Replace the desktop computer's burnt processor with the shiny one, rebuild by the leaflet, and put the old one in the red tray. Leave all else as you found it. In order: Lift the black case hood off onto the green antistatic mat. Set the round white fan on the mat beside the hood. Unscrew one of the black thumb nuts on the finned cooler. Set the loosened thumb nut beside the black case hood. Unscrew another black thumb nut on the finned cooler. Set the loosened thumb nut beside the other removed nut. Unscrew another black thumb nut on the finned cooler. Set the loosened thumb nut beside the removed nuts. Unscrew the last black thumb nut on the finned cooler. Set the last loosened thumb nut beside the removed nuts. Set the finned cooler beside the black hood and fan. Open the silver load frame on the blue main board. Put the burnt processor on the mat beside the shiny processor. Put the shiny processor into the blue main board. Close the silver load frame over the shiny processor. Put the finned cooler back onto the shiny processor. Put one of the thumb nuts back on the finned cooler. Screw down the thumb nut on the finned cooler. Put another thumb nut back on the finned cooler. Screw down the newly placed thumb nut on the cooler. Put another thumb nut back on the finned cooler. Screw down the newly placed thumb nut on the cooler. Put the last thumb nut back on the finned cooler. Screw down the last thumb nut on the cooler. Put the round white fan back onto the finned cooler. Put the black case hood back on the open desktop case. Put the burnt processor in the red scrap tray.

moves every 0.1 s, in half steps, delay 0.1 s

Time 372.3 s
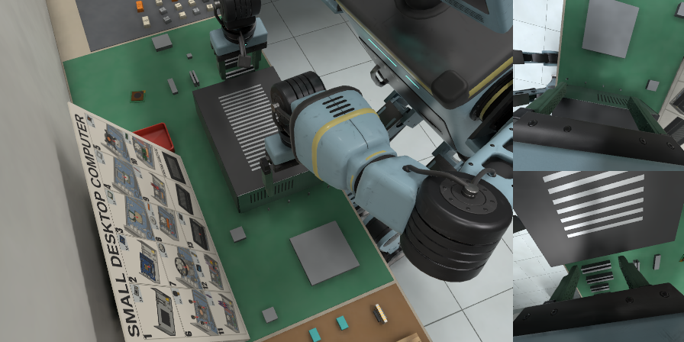C559 R482690432495599512407499463055e471634502 L516689357504599486407499463110e554616300

R399516498494514497500 L552430496e545454486
R394518496493514499500 L556430497
R394518496493516499500 L555438499
R394518496494516500500e495504490 L545452498e526496483
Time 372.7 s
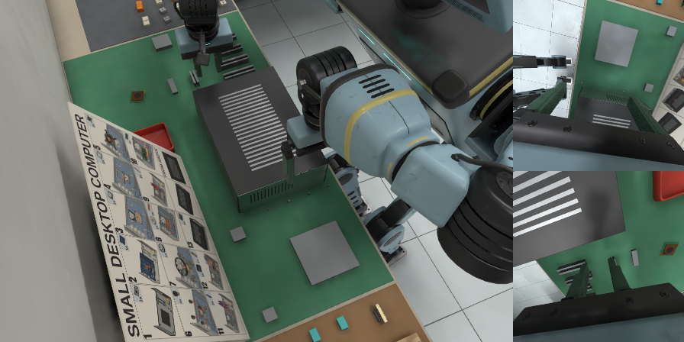C559 R461693431498600508404500473034e471637503 L527675356504599487407499463110e563607297

R394520496494514500500 L525472499e509512487
R395520494494514500500
R398522494493514499500
R401520494493514499500
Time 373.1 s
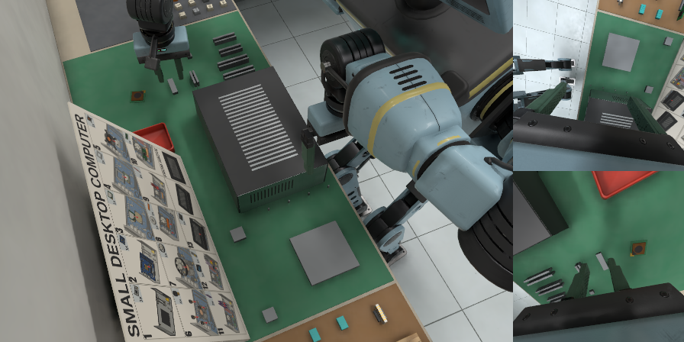C559 R439697430500600504401501484034e468639498 L532670356504599487407499463110e564609295

R412516493494512500500
R429512495496510502500e487502467
R460506496
R486502498499502501500
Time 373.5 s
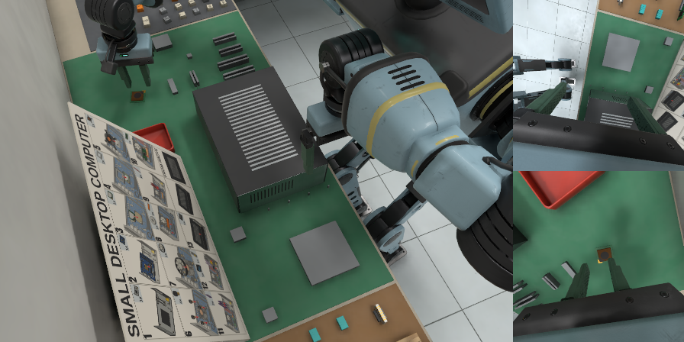C559 R421701430501600500400501492034e466640492 L531670356505599487407499463110e564609295

hold
hold
hold
hold
R500524497
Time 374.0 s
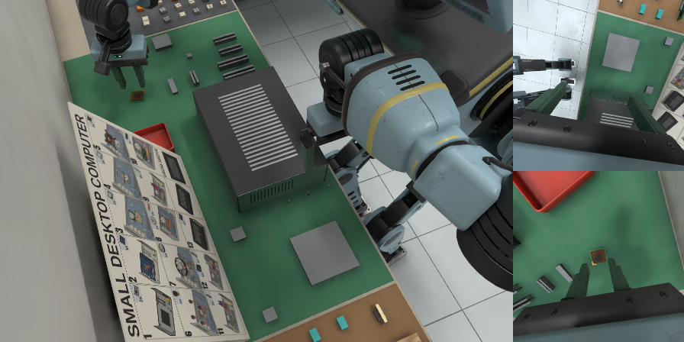C559 R421701429501600500400501492034e466640492 L531670356505599487407499463110e564609295

R500546497
R500550500
R499538499
R500520500
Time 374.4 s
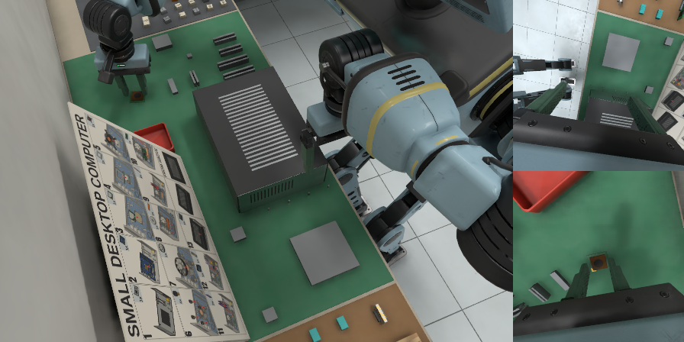C559 R421708429501600500400501493034e465643491 L531670356505599487407499463110e564609295

hold
hold
hold
R500502500
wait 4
R500502500500500500488
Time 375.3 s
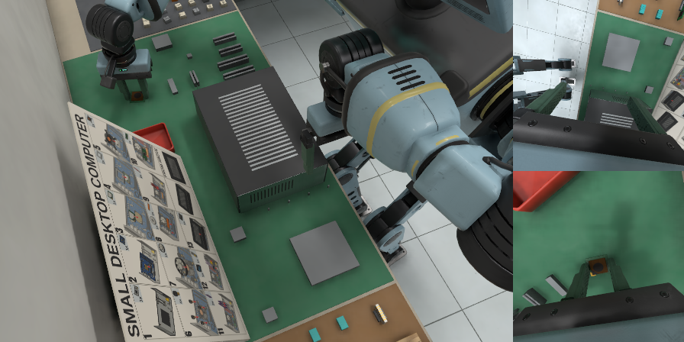C559 R421710429500600500400500492034e465644491 L531670356505599487407499463110e564609295

hold
hold
hold
R500490500500500500494
R500466497
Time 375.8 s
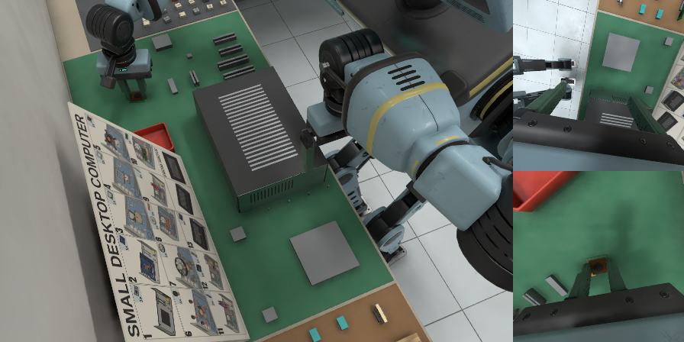C559 R421710429500600500400500492028e465644491 L531670356505599487407499463110e564609295

R506452476
R520460442e491478465
R528476415e486478441
R529488405
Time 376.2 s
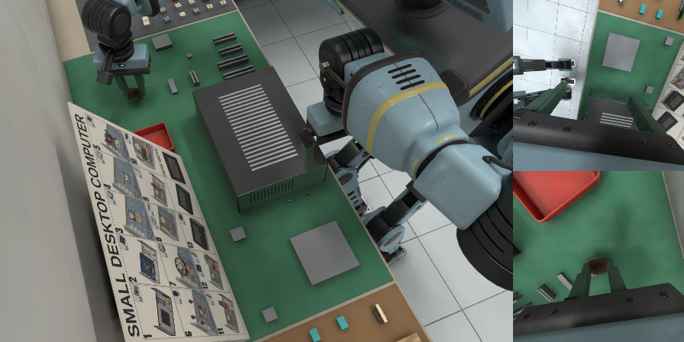C559 R423702421500600500400500492028e464640484 L531670356505599486407499463110e564609295

R528494407
R531496409
R530496414
R524496425
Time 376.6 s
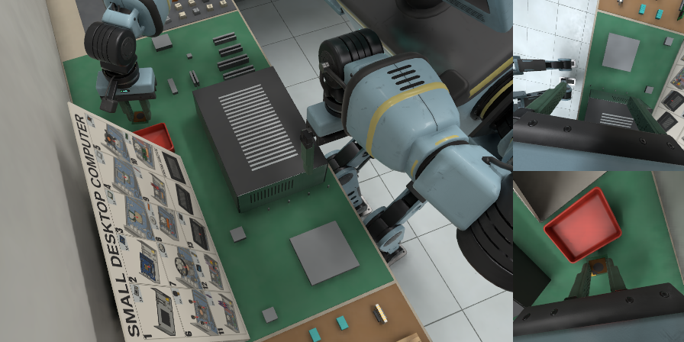C559 R430701401501600500400501493028e461640469 L531670356505599486407499463110e564609295

R516498450e499494456
R509500478
hold
hold
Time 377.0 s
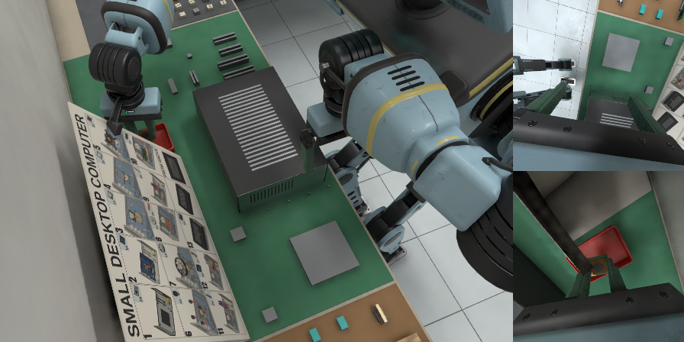C559 R433701392500600500400500493028e461639464 L531670356505599487407499463110e564609295

hold
R501516499
R503534497
R501538499
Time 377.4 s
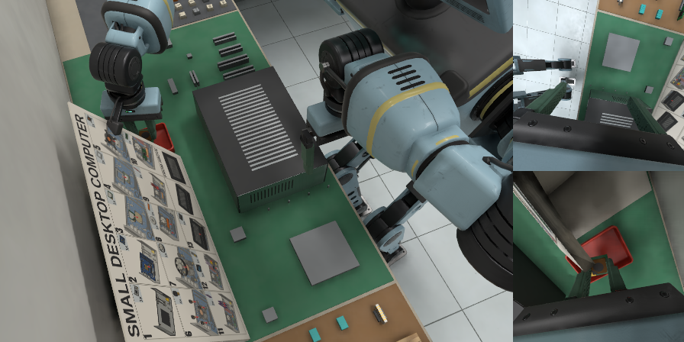C559 R433703392500600500400500492028e461641463 L531670356505599487407499463110e564609295

R500532500
R500522500
R500516500
hold
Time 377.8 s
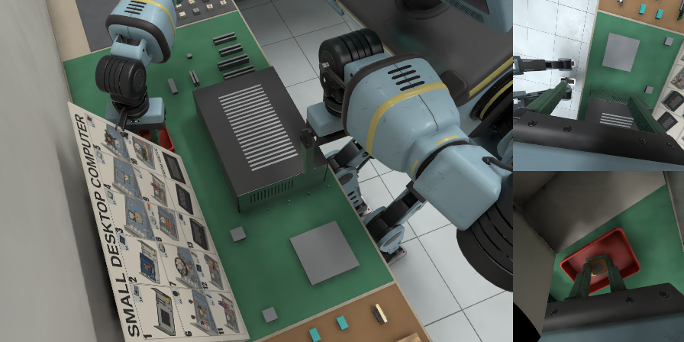C559 R433709392500600500400500493028e461643463 L531670356505599487407499463110e564609295

R500502500
hold
hold
R500500500500500500515
hold
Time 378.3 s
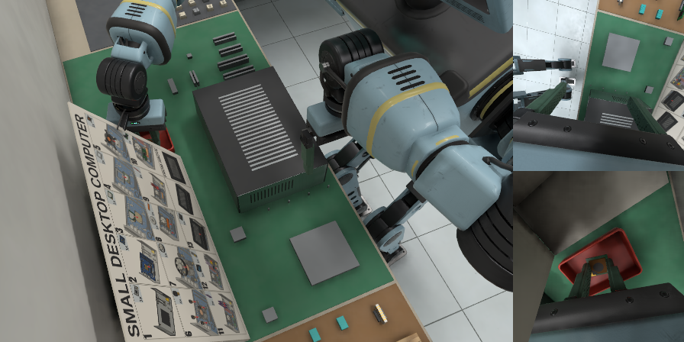C559 R433709392500600500400500492030e461643463 L531670356505599487407499463110e564609295

hold
hold
R500488500
R499466501
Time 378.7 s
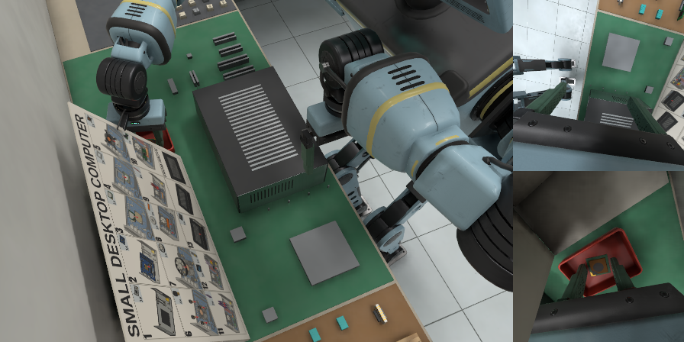C559 R433709392500600500400500492043e461643463 L531670356505599487407499463110e564609295

R508448510
R524442524e502466531
R543438542e504460552
R558436555
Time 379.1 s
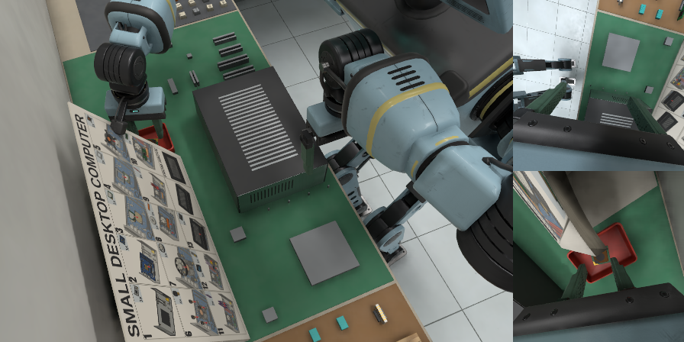C559 R436698395500600500400500493043e462636470 L531670356505599487407499463110e564609295

R565434562
R567436563
R564442558
R556450551e518478554
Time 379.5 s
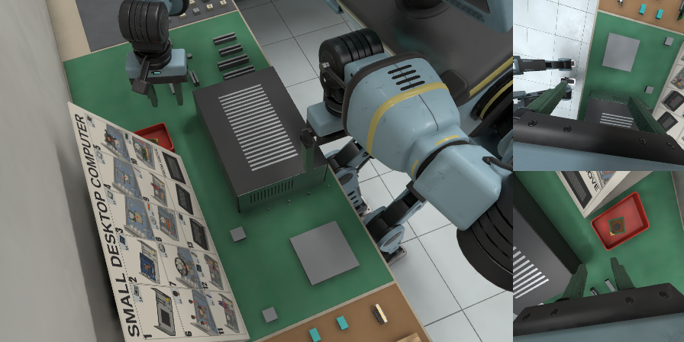C559 R450685408500600500400500492043e465631486 L531670356505599487407499463110e564609295

R537466536
R518484516
hold
hold
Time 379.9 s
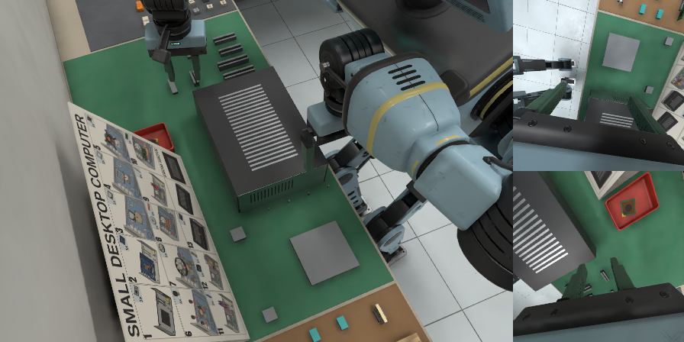C559 R457678414500600500400500493043e467629491 L531670356505599487407499463110e564609295

hold
hold
hold
hold
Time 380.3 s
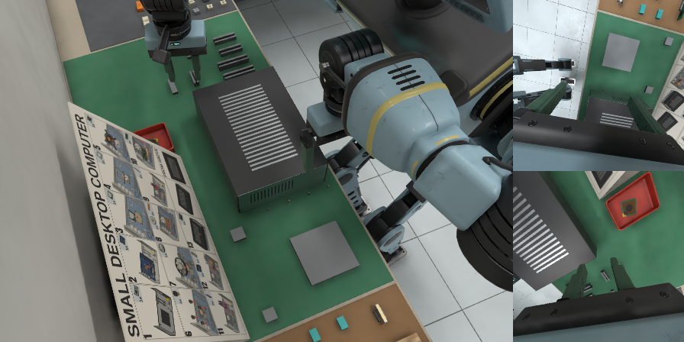C559 R457679414500600500400500493043e467629491 L531670356505599487407499463110e564609295

hold
hold
hold
hold
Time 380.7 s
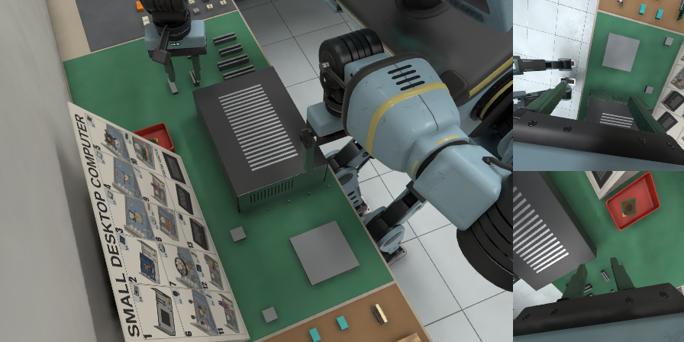C559 R457679414500600500400500492043e467629491 L531670356505599487407499463110e564609295

hold
hold
hold
hold
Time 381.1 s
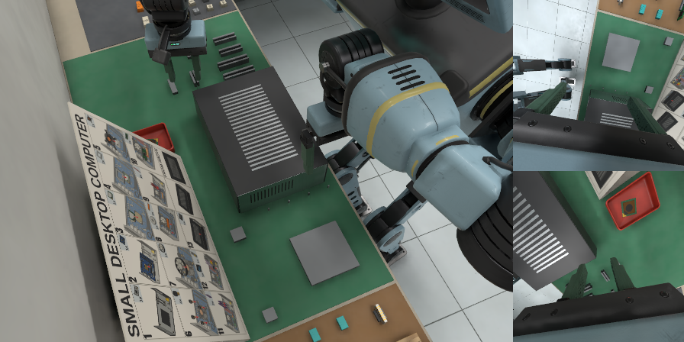C559 R457679414500600500400500492043e467629491 L531670356505599487407499463110e564609295

done
